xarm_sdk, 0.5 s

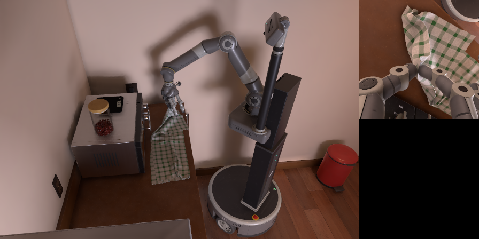R 542 278 1050, -1 0 -100, -98 17 1, 1, tips 0 -15 175, 30 100 174, 0 9 177, -30 100 173. Camera -479 1373 2166, 50 -58 -64, -77 -64 -1
arm.set_servo_cartesian([541.8, 278.2, 1049.8, 179.6, -0.3, -99.9])
arm.set_gripper_position(4)
arm.move_thumb(0.0, -15.5, 175.1)
arm.move_index(30.3, 99.7, 173.8)
arm.move_middle(0.0, 8.5, 177.0)
arm.move_ring(-30.3, 100.5, 173.5)

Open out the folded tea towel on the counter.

arm.set_servo_cartesian([588.0, 288.2, 1052.2, 179.9, -0.2, -93.3])
arm.set_gripper_position(0)
arm.move_thumb(0.0, -12.0, 173.8)
arm.move_index(30.3, 100.0, 173.9)
arm.move_middle(0.0, 4.2, 175.5)
arm.move_ring(-30.3, 100.8, 173.2)
